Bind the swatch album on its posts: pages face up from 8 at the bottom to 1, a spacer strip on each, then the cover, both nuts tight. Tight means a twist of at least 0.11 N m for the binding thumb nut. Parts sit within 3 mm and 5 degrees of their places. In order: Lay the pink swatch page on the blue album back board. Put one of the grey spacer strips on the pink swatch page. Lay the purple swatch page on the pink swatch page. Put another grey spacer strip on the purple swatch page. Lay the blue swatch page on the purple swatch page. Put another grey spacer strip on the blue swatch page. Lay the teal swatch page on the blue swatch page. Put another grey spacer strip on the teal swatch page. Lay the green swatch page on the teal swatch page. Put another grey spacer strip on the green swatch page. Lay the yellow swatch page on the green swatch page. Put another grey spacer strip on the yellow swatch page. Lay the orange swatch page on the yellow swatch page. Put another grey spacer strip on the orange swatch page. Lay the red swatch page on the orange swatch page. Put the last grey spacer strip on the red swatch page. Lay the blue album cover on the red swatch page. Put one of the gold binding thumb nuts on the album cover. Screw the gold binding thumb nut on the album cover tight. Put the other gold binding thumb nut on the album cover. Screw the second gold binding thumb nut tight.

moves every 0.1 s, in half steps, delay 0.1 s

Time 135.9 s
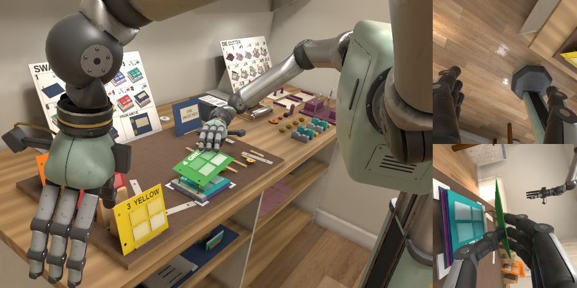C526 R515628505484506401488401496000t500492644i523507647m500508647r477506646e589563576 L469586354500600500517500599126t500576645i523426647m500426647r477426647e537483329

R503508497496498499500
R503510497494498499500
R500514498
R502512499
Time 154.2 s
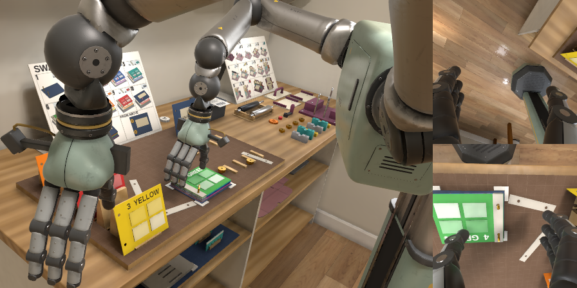C526 R502631476495600492451491414111t500435646i523563647m500564647r477564647e532530543 L469587353500600500517500599126t500576645i523426647m500426647r477426647e537483329

R495490480477464519500t500506500i500490500m500490500r500489500
R495492480478464521500t500506500i500489500m500490500r500489500e536512544
R493492478477464525500t500506500i500489500m500489500r500489500
R493492478479464526500t500508500i500488500m500489500r500489500
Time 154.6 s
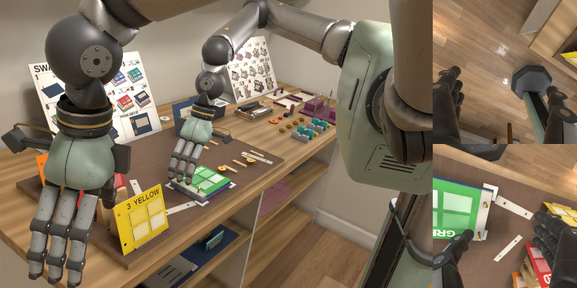C526 R500629471485595473479470407091t500442645i523550647m500551647r477550647e540532552 L469586354500600500517500599126t500576645i523426647m500426647r477426647e537483329

R493492480481466528500t500508499i500488500m500489500r500489500
R493492480480468530500t500509499i500488500m500488500r500488500
R493494480480468530500t500509500i500488500m500488500r500488500
R493494480482468533500t500510500i500488500m500488500r500488500
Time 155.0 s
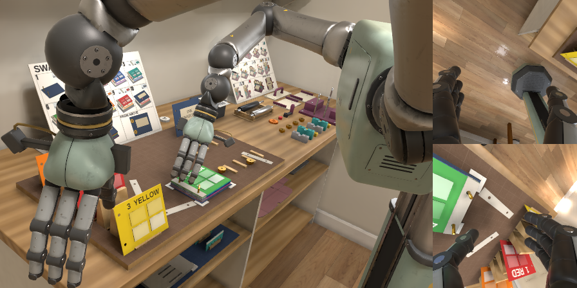C526 R498627466475585454511455411069t500451645i523536646m500538647r477537646e548538560 L469587354500600500517500599126t500576645i523426647m500426647r477426647e537483329

R493492480484470533500t500510500i500488500m500488500r500488500
R493492478485472535500t500510500i500488500m500488500r500488500e525522516
R493492478485474537500t500511500i500488500m500488500r500488500e523524514
R493492478486474540500t500511500i500495500m500494500r500495500
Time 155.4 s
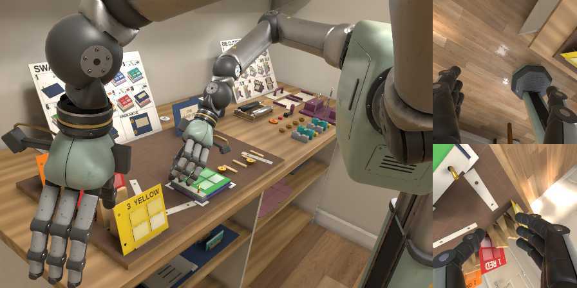C526 R496626460467571438542452423045t500461645i523522647m500524647r477523647e554544565 L469587354500600500517500599126t500576645i523426647m500426647r477426647e537483329

R494494476486476540500t500512500i500495500m500494500r500495500
R491494477486478540500t500512500m500496500r500496500
R491496477488480538500t500512500r500497500
R490502473490486533500t500502500
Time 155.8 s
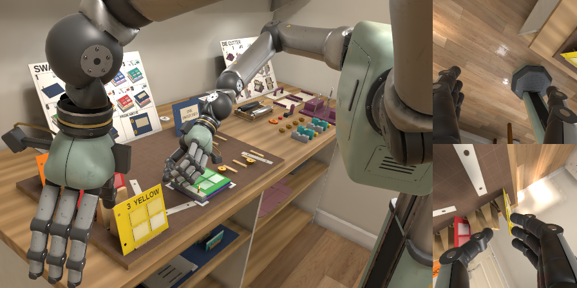C526 R493624455461554425567462437025t500474645i523517647m500517647r477517647e558551567 L469586354500600500517500599126t500576645i523426647m500426647r477426647e537484329

R487510468492490523500t500504498i500497499m500497499r500497499
R488512474497494512500t500503500i500499500m500499500r500499500
R492510482t500505500
R499504489500500502500i500501500m500501500
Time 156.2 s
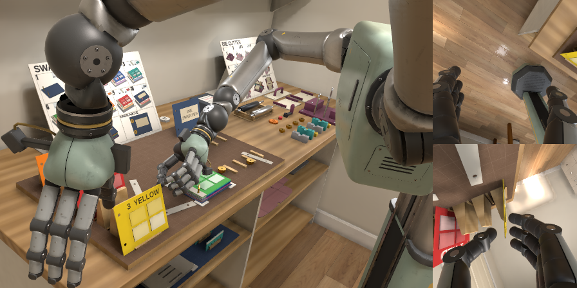C526 R490626449459545421576469443018t500479644i523515646m500515647r477515646e556557565 L469587354500600500517500599126t500576645i523426647m500426647r477426647e537484329

Rt500501500i500499500m500500499
Rt500504498i500498499m500498499r500498499
Rt500501500i500501500m500501500r500501500
Ri500501500r500501500
R499502496t500500501m500501501
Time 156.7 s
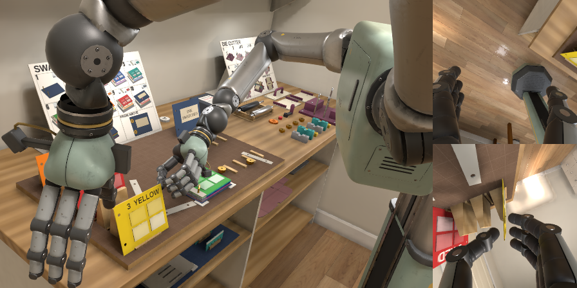C526 R490626448459545421576470443014t500483644i523514646m500514646r477514646e555558564 L469586354500600500517500599126t500576645i523426647m500426647r477426647e537484329

R496506491499500498500
R494510484497500497500
R491512477497500497500t500501500i500499500m500498500r500499500
R489512477497500497500t500502499i500500501
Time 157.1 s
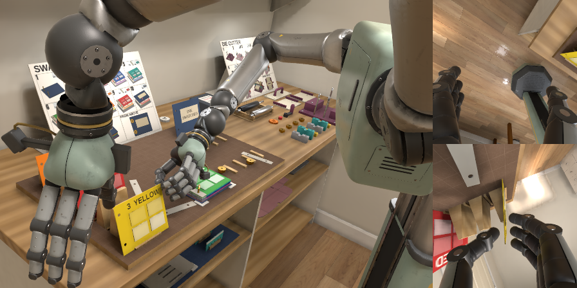C526 R489628446459544420576468443015t500483645i523515646m500516647r477516646e553560562 L469586354500600500517500599126t500576645i523426647m500426647r477426647e537484329

R491512479499500498500t500506498i500498500m500496499r500497500e476506480
R495508486t500502500i500498500m500499500r500498500
R498504493t500503499i500498499m500498499
Rt500499501i500499500m500499500
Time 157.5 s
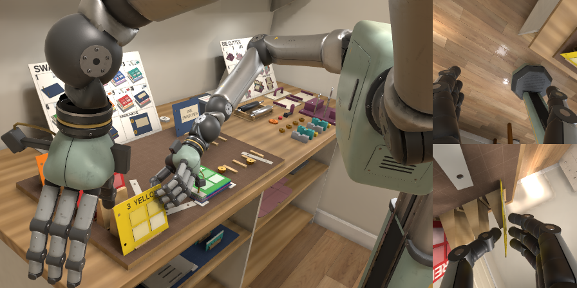C526 R486630441460544420576466444009t500486644i523514647m500513646r477514646e548561558 L469586353500600500517500599126t500576645i523426647m500426647r477426647e537483329

R502498500t500502501i500496500m500496500r500496500
Rt500503501
Ri500495500m500496500r500496500
Rt500505500i500495500m500495500r500495500
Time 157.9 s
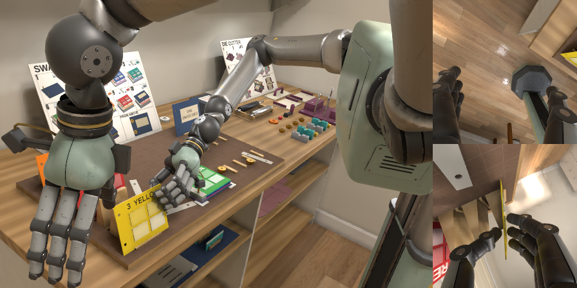C526 R486631441460544420576466444006t500487645i523511646m500510647r477511646e548562558 L469587354500600500517500599126t500576645i523426647m500426647r477426647e537483329

Rt500505500i500495500m500498500
Rt500505500i500501500m500501500r500495500
Rt500503499i500498499m500497499r500499500
Rt500508495i500494497m500493497r500497498
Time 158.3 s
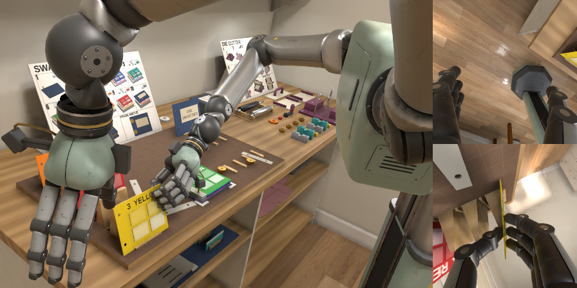C526 R486631441460544420575466444001t500491646i523509647m500509647r477507647e548562558 L469586354500600500517500599126t500576645i523426647m500426647r477426647e537483329

Rt500513493i500490496m500490496r500494496
Rt500513493r500493496
Rm500491496r500493497
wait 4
R503492505
